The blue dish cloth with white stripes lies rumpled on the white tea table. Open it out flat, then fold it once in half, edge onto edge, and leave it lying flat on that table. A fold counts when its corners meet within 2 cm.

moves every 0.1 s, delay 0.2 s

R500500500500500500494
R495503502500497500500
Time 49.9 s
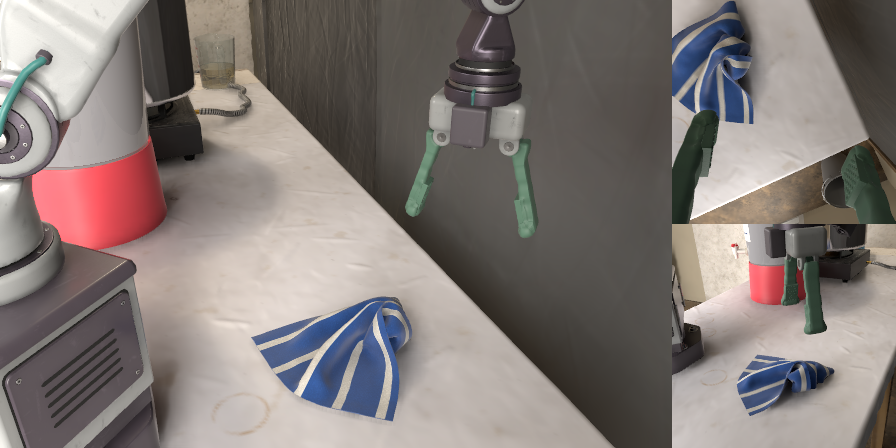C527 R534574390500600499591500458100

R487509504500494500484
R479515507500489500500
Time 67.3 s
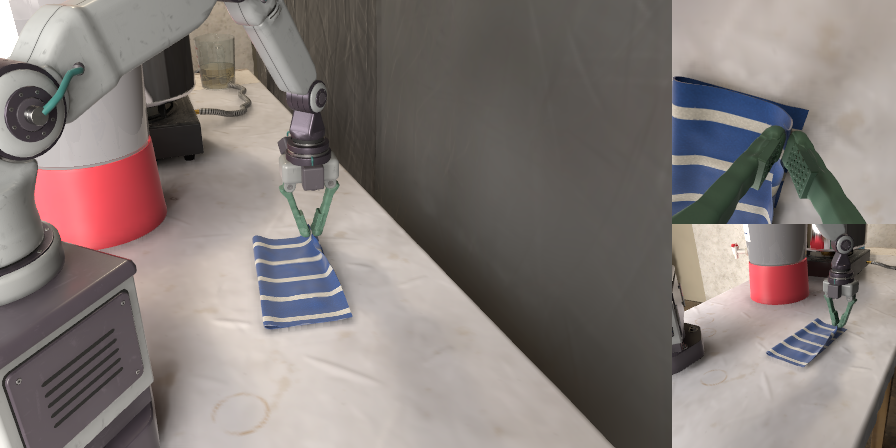C527 R486623471500600500598500522002

R497486499
R493479498500500499494
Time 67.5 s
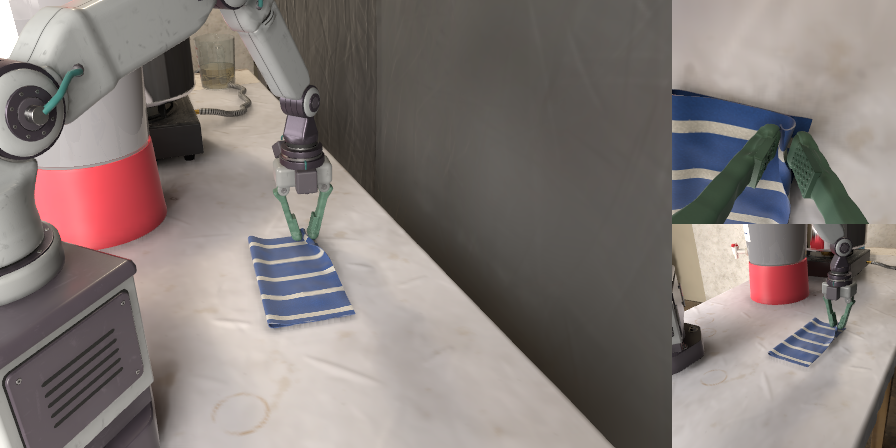C527 R485623472500600500598500522020

R486492496501500498500
R480510495501500498500
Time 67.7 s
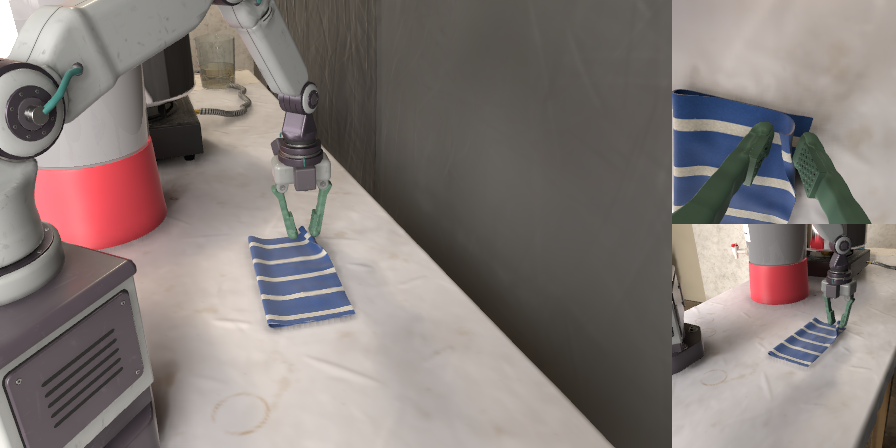C527 R484619472500600500598500522016

R486520497
R496521499499500500514
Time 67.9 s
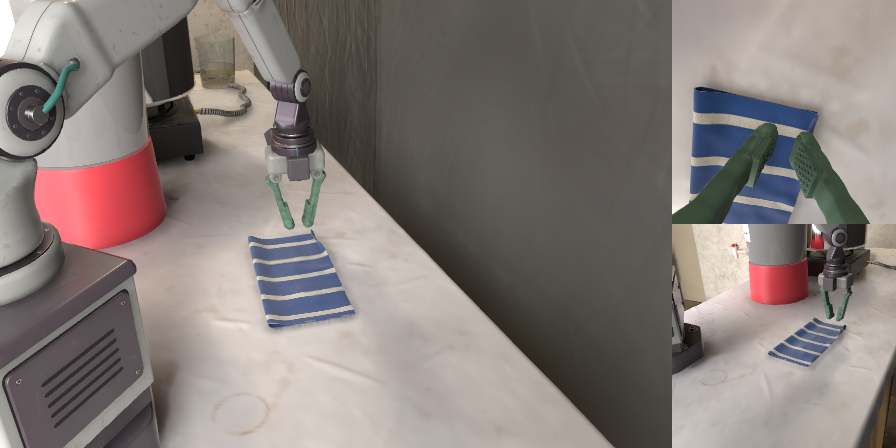C527 R480619471502600501598498522013

R503512501
R506503501500500500528
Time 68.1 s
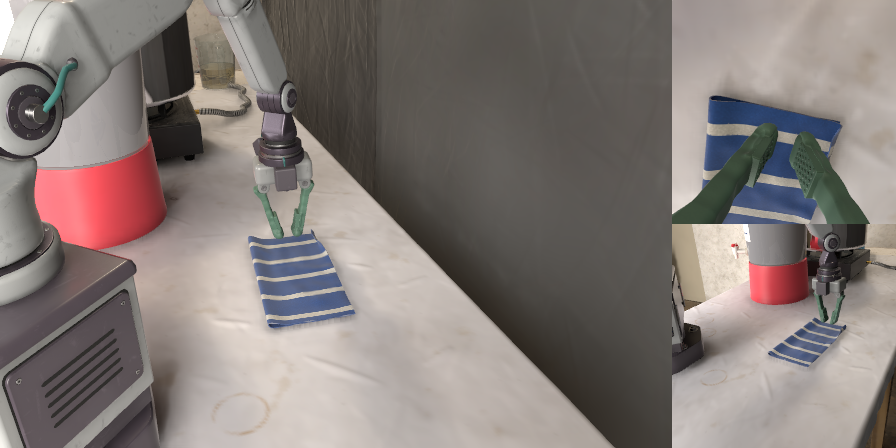C527 R478624470502600501598498522013

R507501501
R507502500500500500515
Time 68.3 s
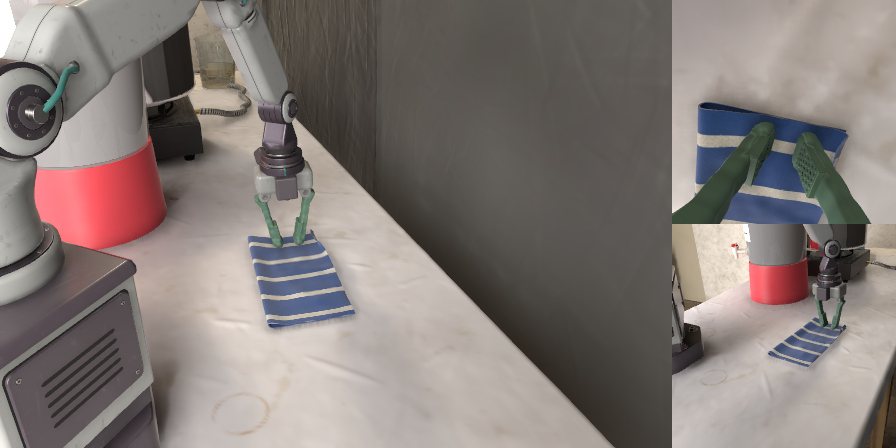C527 R479625471502600501598498522034

R509502501
R508502501
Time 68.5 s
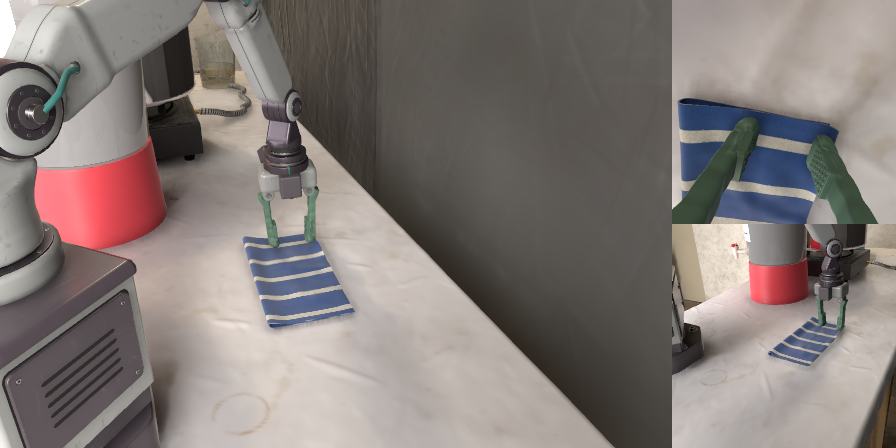C527 R481625471502600501598498522045

R505502500
hold
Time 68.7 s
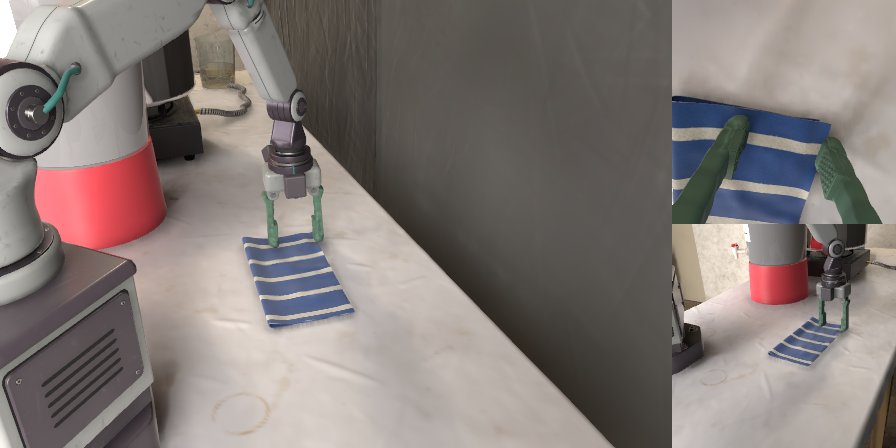C527 R482625471502600501598498522057

hold
R501494499500500501500
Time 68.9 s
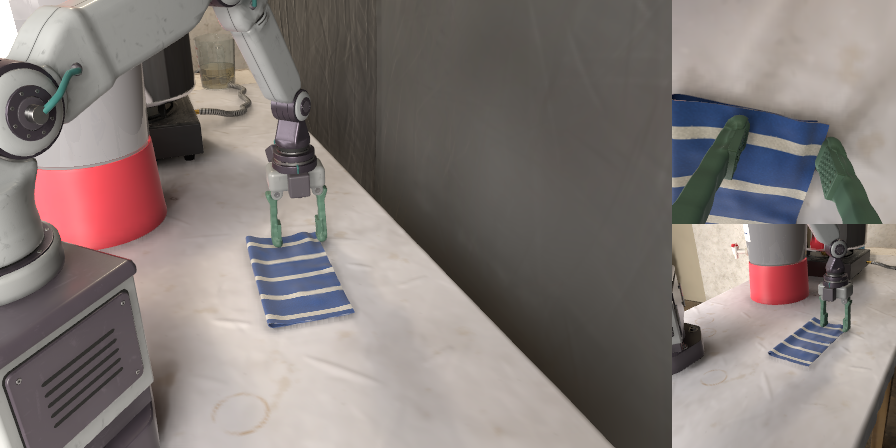C527 R483625471502600501598498522057

R501484499499500502500
R503472498
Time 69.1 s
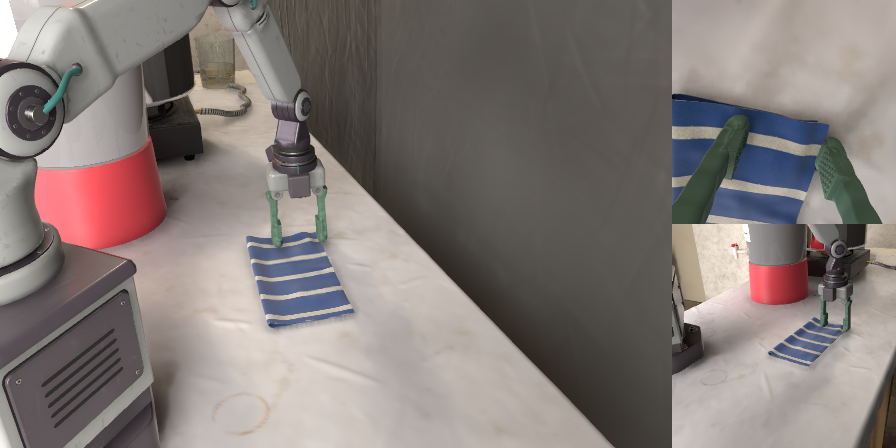C527 R483624471501600501598499522057

R506465495
R511461491
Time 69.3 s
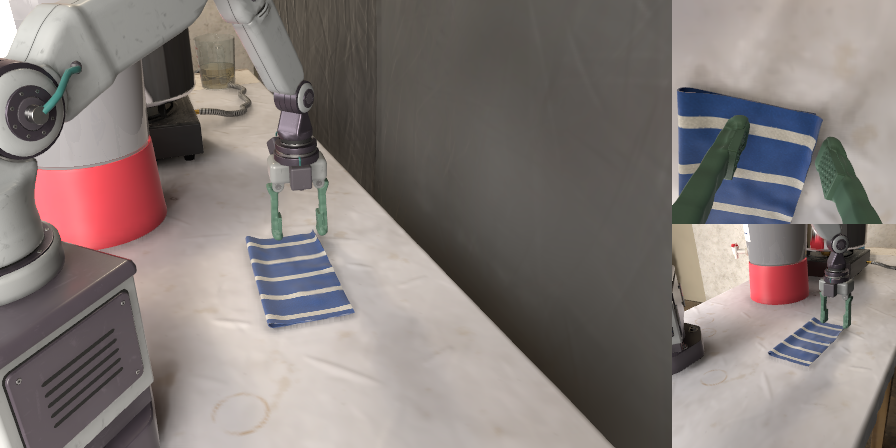C527 R484618471500600500598500522057

R515460488
R516463488
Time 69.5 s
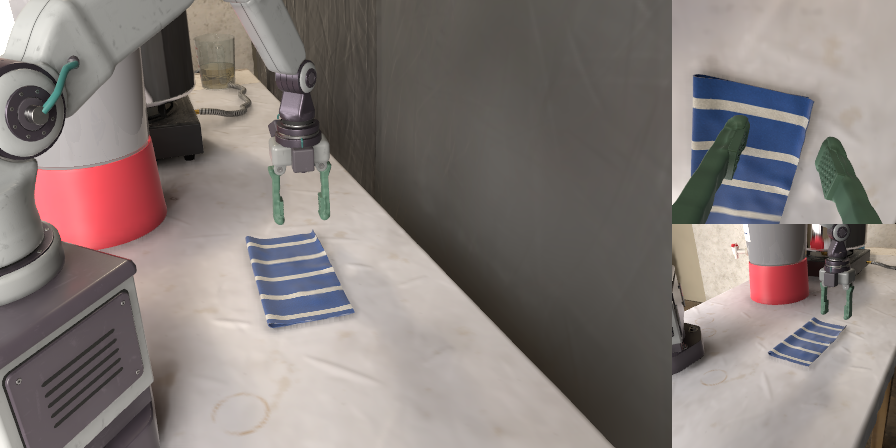C527 R486609469500600500598500522057

R515467488
R512475491
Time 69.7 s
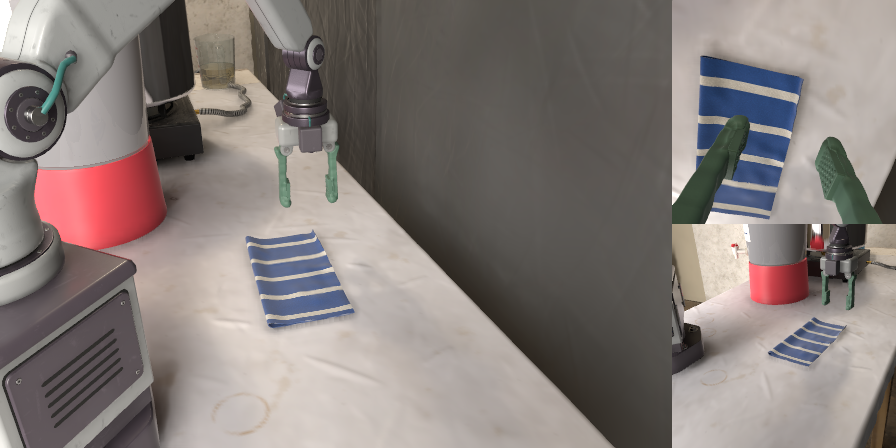C527 R490601467500600500598500522057

R508483494
R504491497
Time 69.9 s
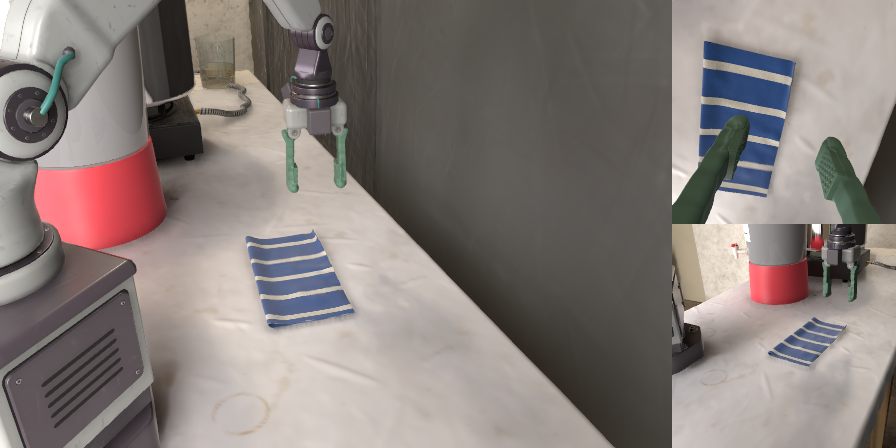C527 R492595464500600500598500522057

hold
hold
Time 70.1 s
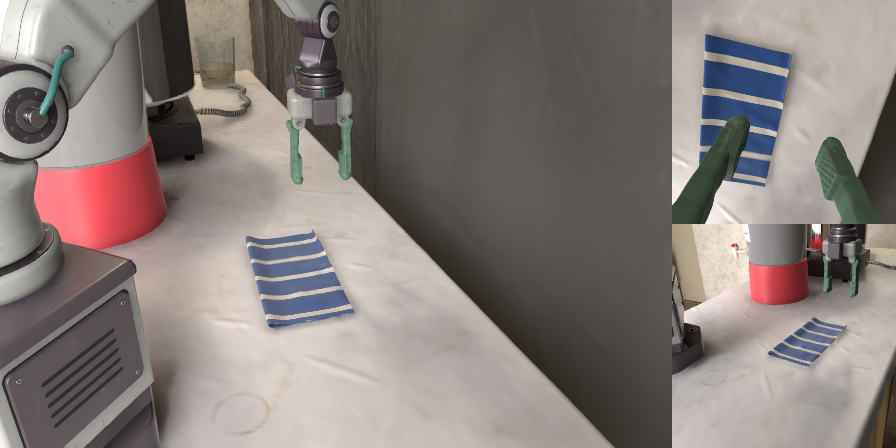C527 R493593464500600500598500522057

hold
hold
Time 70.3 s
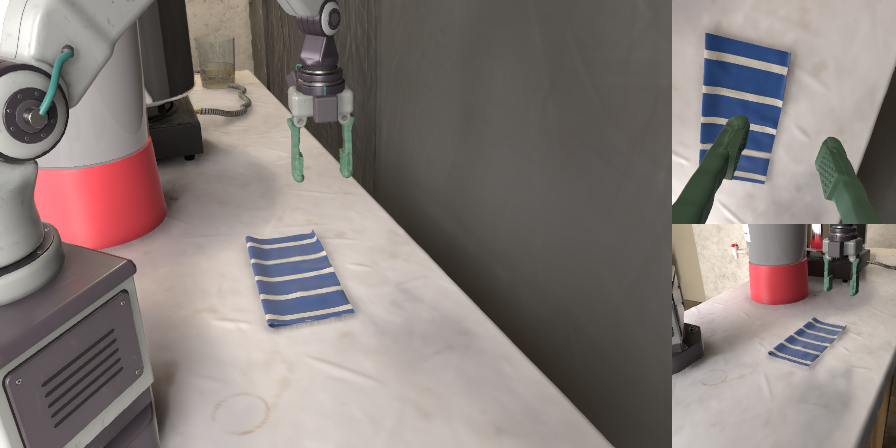C527 R494593464500600500598500522057

hold
hold
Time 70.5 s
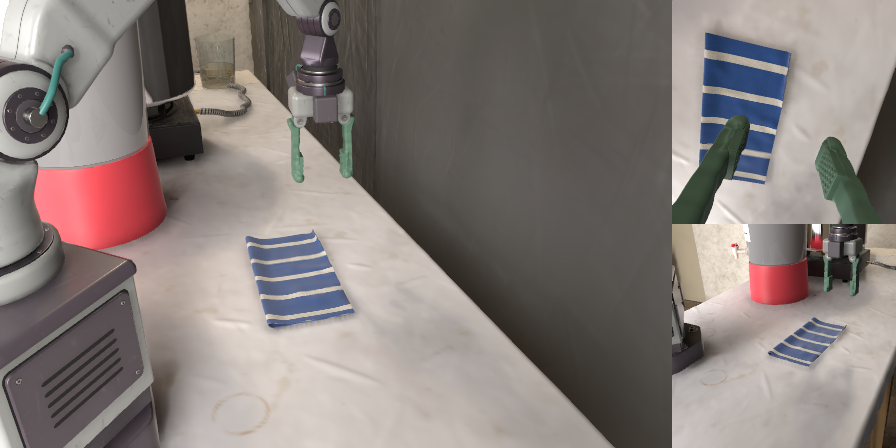C527 R494593464500600500598500522057

hold
hold
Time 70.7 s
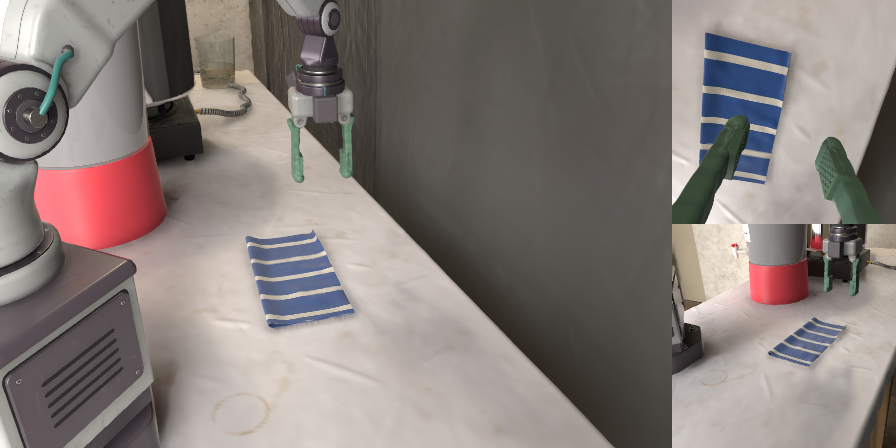C527 R494593464500600500598500522057

hold
hold
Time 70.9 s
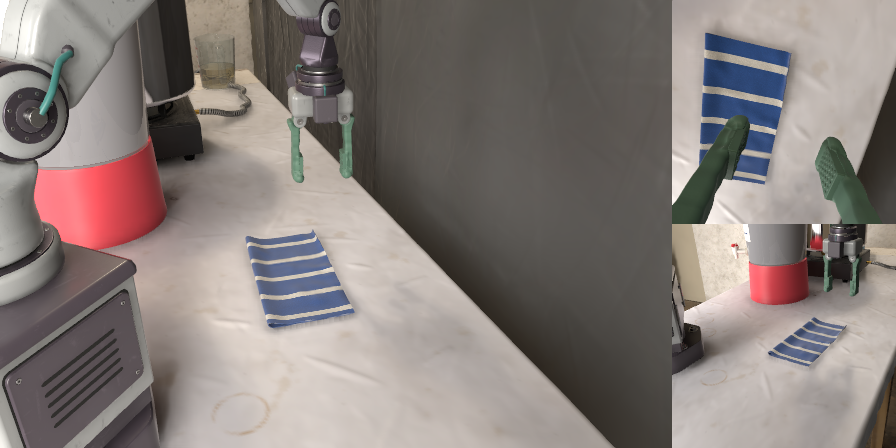C527 R494593464500600500598500522057

done
